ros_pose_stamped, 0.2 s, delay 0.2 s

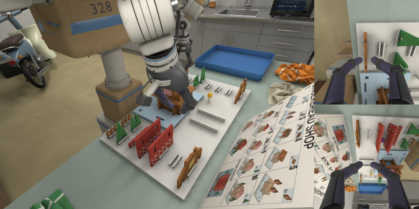R 474 -175 262, -1 34 -94, -100 0 1, 18, tips 0 -18 146, 0 17 146. L 190 327 93, 0 0 -100, 100 3 0, 21, tips 0 19 146, 0 -18 146. Base. Camera 654 -454 528, -52 60 -61, 78 62 -7
right_pose: {position: {x: 0.4742, y: -0.1746, z: 0.2625}, orientation: {x: -0.696, y: 0.697, z: 0.123, w: 0.119}}
right_gripper: {position: 0.0182}
right_thumb: {thumb_x: 0.0000, thumb_y: -0.0177, thumb_z: 0.1456}
right_index: {index_x: 0.0000, index_y: 0.0171, index_z: 0.1462}
left_pose: {position: {x: 0.1899, y: 0.3267, z: 0.0934}, orientation: {x: 0.698, y: 0.717, z: -0.003, w: 0.001}}
left_gripper: {position: 0.0208}
left_thumb: {thumb_x: 0.0000, thumb_y: 0.0191, thumb_z: 0.1456}
left_index: {index_x: 0.0000, index_y: -0.0183, index_z: 0.1461}
base: {forward: 0.0000, left: 0.0000, turn_left: 0.000}

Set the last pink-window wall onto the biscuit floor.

right_pose: {position: {x: 0.4742, y: -0.1747, z: 0.2623}, orientation: {x: -0.696, y: 0.697, z: 0.124, w: 0.119}}
right_gripper: {position: 0.0188}
right_thumb: {thumb_x: 0.0000, thumb_y: -0.0173, thumb_z: 0.1456}
right_index: {index_x: 0.0000, index_y: 0.0180, index_z: 0.1463}
left_pose: {position: {x: 0.1869, y: 0.3315, z: 0.0662}, orientation: {x: 0.707, y: 0.707, z: 0.000, w: 0.002}}
left_gripper: {position: 0.0209}
left_thumb: {thumb_x: 0.0000, thumb_y: 0.0190, thumb_z: 0.1457}
